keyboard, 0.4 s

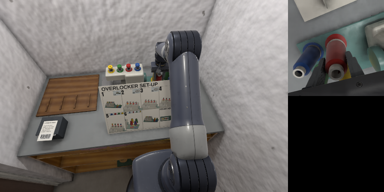R 98 684 644, 0 100 0, -100 0 -6, 41. Base. Head -7 54. Camera 818, 0 81 59, 100 0 0

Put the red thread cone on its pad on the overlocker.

> a1 f32 x10
